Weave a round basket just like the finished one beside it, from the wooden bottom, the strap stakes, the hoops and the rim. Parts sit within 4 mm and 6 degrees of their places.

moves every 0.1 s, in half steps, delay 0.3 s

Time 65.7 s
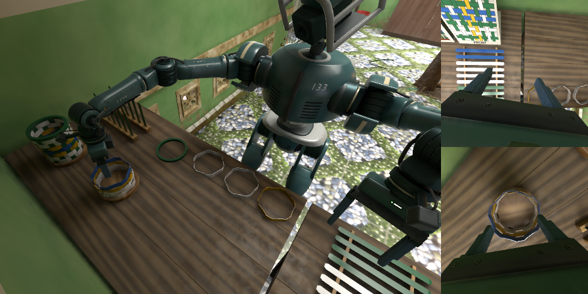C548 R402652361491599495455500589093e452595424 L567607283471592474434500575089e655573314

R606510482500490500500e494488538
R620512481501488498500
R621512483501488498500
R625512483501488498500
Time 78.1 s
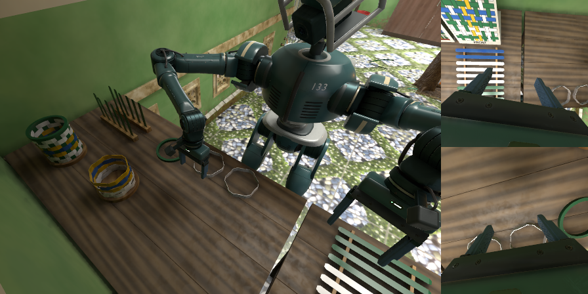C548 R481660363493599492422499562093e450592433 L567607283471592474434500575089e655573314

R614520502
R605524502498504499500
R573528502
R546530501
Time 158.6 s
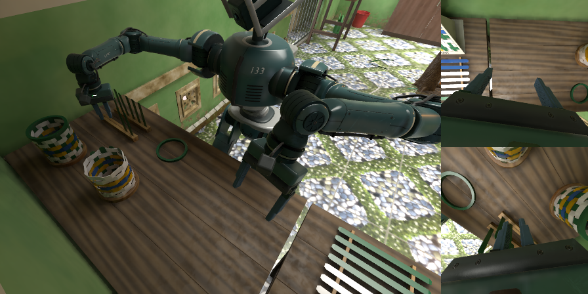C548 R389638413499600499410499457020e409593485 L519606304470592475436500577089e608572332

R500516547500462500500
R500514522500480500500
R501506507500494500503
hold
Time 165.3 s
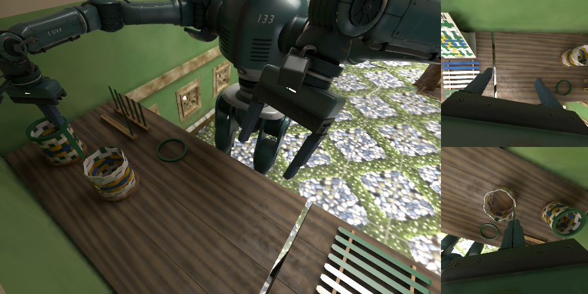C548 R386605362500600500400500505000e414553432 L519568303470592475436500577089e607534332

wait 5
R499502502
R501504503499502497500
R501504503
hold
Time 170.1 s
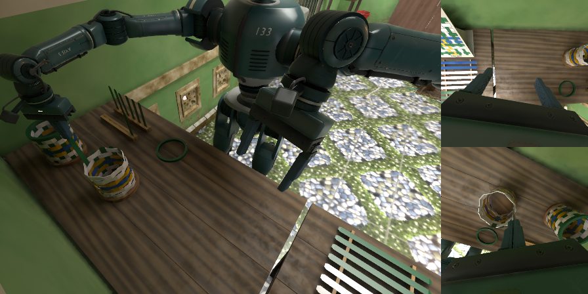C548 R386619362501600500400501505000e414565432 L519579304470592475436500577089e608544332

R500538500e500540500 L500538500e500540500
R500540500e500540500 L500538500e500540500
R500540500e500540500 L500540500e500540500
R500540500e500540500 L500540500e500540500
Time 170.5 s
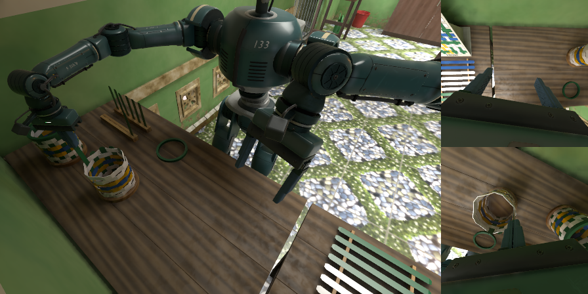C548 R385628362501600500400501505000e414574432 L519588304470592475436500577089e608553332

R500538500e499538502 L500538500e500540500
R500538500e499538502 L500538500e500538500
R500536500e500538500 L500538500e500538500
R500534500e500536500 L500534500e499536502
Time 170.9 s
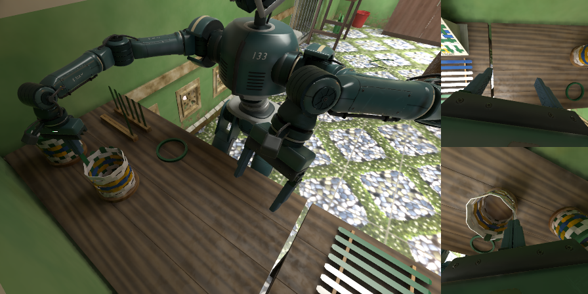C548 R385637362501600500400501505000e414582432 L519597304470592475436500577089e608561332

R500524500e500530500 L500522500e497532501
L500510500
hold
hold
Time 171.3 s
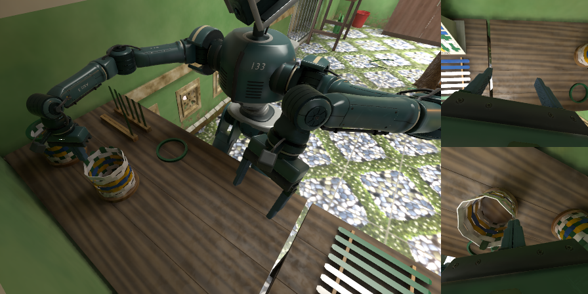C548 R386645362501600500400501505000e414590432 L519605304470592475436500577089e608569332

hold
hold
R500500500500500500515
L500500500
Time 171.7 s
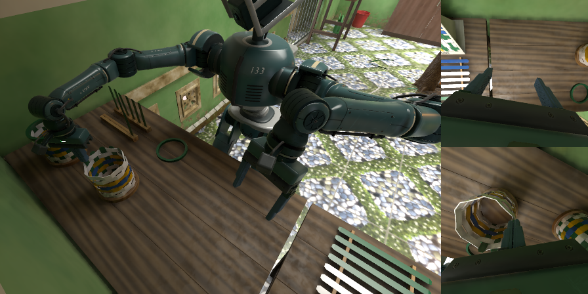C548 R386646363501600500400501505000e414592432 L519606304470592475436500577089e607571332

hold
hold
hold
hold
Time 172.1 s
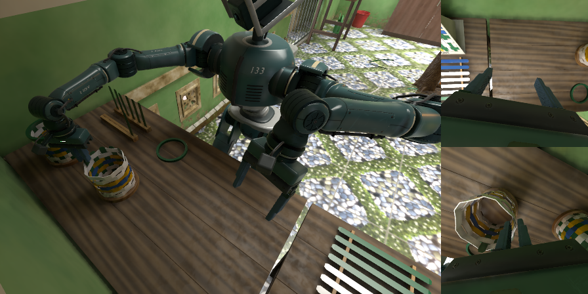C548 R386646363501600500400501505015e414592432 L519606304470592475436500577089e608571332

R502480505
R504460520500494500505
R512462554500478500500
R519482591500460500500
R521494610500452500500
R523496615500448500500
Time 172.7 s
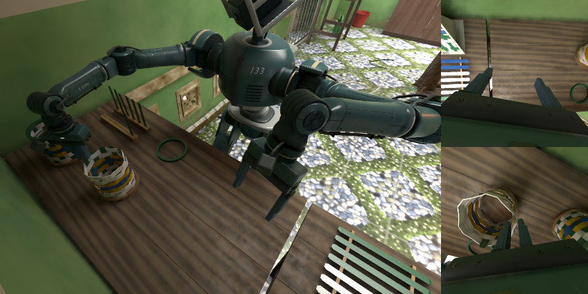C548 R386641364500600500400500503020e413590434 L519606303470592475436500577089e607571332

R524496613501448498500
R524496618501448498500
R524498618503448499500
R522498617503450499504
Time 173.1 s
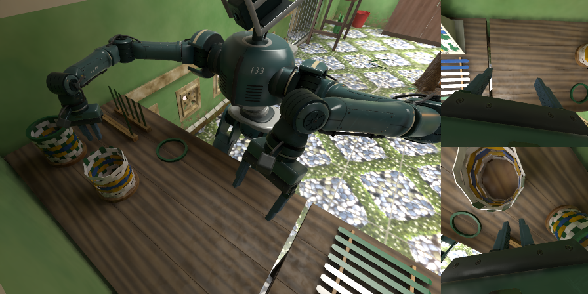C548 R390639385500600499404499471020e407590458 L519606304470592475436500577089e607571332

R524500613501452498500
R523502606501458498500
R518510579503466499500
R510518549503476499500
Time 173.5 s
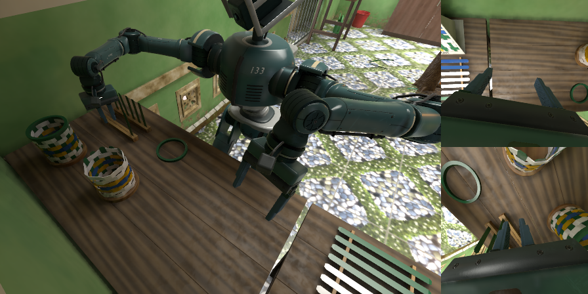C548 R395638410500600500421499438024e408592483 L519606304470592475436500577089e608571332

R505516522501488498500
R501506507500496500503
hold
R500500500500500500495
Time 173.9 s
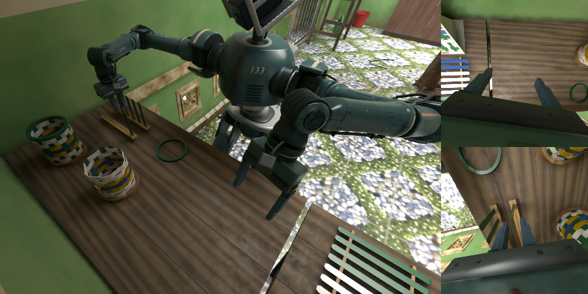C548 R399640427500600500439500420024e414595499 L519606304470592475436500577089e608571332

hold
hold
R498512499
R498524499
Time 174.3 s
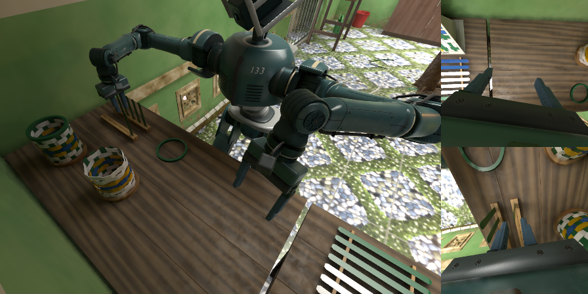C548 R399640427500600500441500419022e414595501 L519606304470592475436500577089e608571332

R498528499
R496522498
R498512499
hold
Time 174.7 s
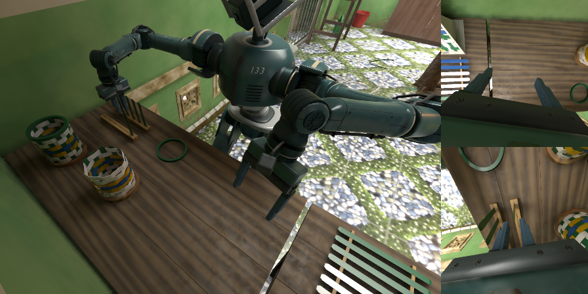C548 R399643427500600500441500419022e414595501 L519606304470592475436500577089e607571332

hold
R500500500501500498478
hold
R500500500500500500500
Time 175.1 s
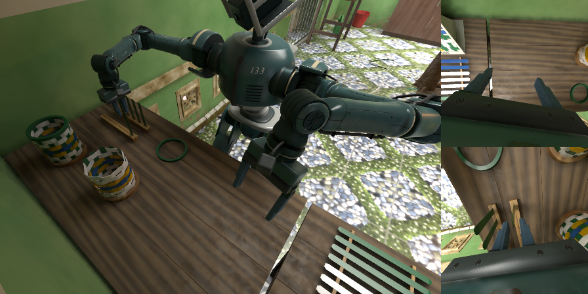C548 R398646427500600500441500419022e414596501 L519606304470592475436500577089e607571332

hold
hold
hold
hold
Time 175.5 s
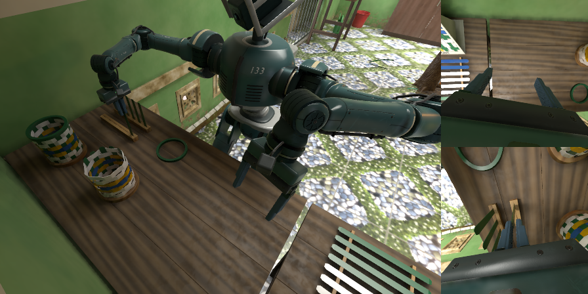C548 R398646427501600500441500419004e414596500 L519606304470592475436500577089e607571332

hold
R500498500 L500496500
R500488500e500486500 L500488500e500488500
R500474500e500472500 L500474500e500472500
R500462500e500458500 L500462500e500460500
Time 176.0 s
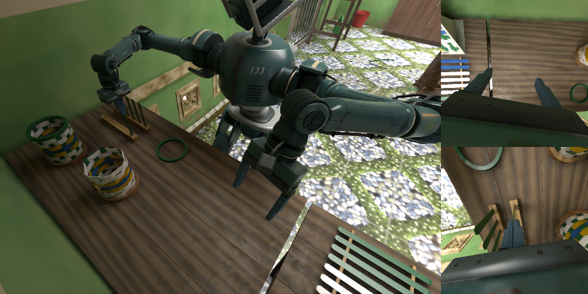C548 R398646427500600500441500419000e414596500 L519606304470592475436500577089e607571332

R500454500e500454500 L500454500e500454500
R500444500e500452500 L500444500e499450502
R500446500e500454500 L500444500e497452501
R500456500e500458500 L500456500e500458500
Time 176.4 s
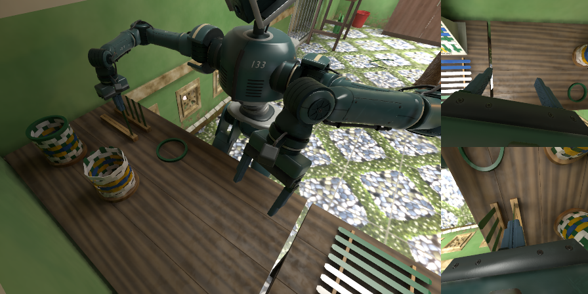C548 R398639427500600500441500419000e414591501 L519599304470592475436500577089e607566332

R500460500e500460500 L500462500e500460500
R500458500e500460500 L500460500e500460500
R500462500e500460500 L500462500e500462500
R500462500e500460500 L500462500e500462500
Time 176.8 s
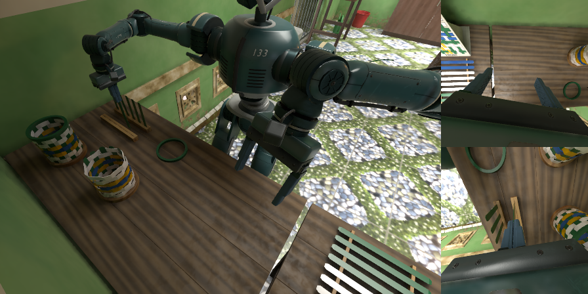C548 R398629427500600500441500419000e414581500 L519589303470592475436500577089e607556332

R498462499e500462500 L500462500e500460500
R500460500e500460500 L500460500e500460500
R500460500e500460500 L500460500e500460500
R500462500e500460500 L500462500e500462500
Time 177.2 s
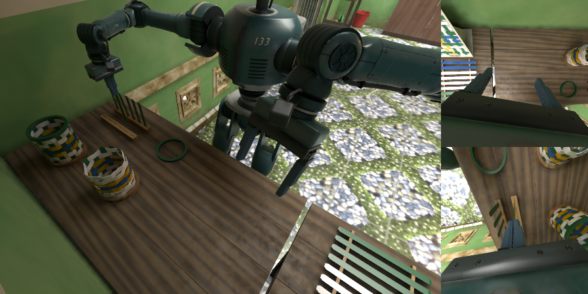C548 R398620427500600500441500419000e414572500 L519580303470592475436500577089e607548332

R500464500e500462500 L500462500e500462500
R500468500e500464500 L500470500e503464499
R500480500e500470500 L500482500e503472499
hold
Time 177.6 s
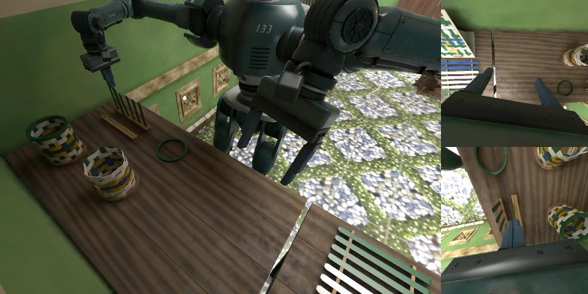C548 R398612427500600500441500419000e414564500 L519572303470592475436500577089e607539332

hold
hold
hold
hold
